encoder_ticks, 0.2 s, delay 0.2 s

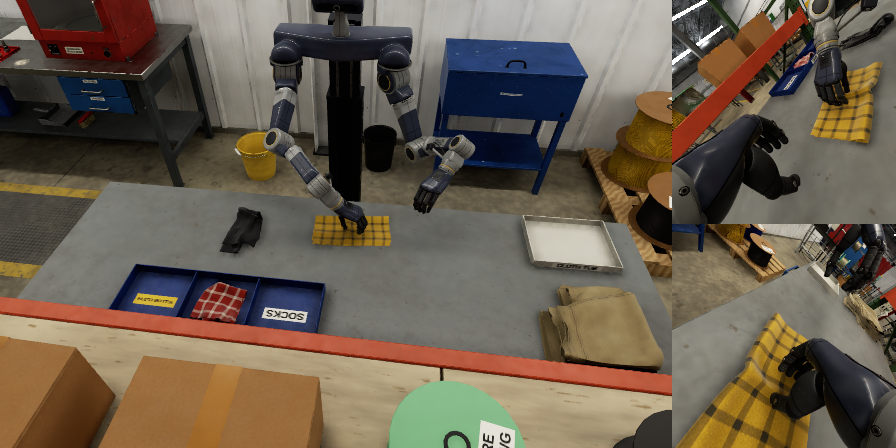R joints -5 61 -56 39 80 -68 -67, 544 103 19, 0 0 -100, -10 99 0, 34, tips 15 23 124, 21 71 125, 4 71 125, -13 71 122, -28 73 109. L joints 48 37 -15 85 57 -95 -54, 519 353 133, 19 -15 -97, -76 60 -24, 50, tips 15 -14 124, 21 -79 125, 4 -79 125, -13 -79 122, -28 -81 110. Torso joints 590. Base. Camera 1714 217 1183, -71 -11 -70, -13 99 -2
1987,2740,1412,2492,2961,1269,1290,34,15,23,124,21,71,125,4,71,125,-13,71,122,-28,73,109,2598,2467,1881,3013,2700,970,1430,50,15,-14,124,21,-79,125,4,-79,125,-13,-79,122,-28,-81,110,590,0,0,2048

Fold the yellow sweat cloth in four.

1976,2745,1411,2485,2957,1272,1296,40,15,20,124,21,74,125,4,75,125,-13,75,122,-28,77,109,2598,2466,1881,3013,2700,970,1430,50,15,-15,124,21,-78,125,4,-79,125,-13,-79,122,-28,-81,110,590,0,0,2048
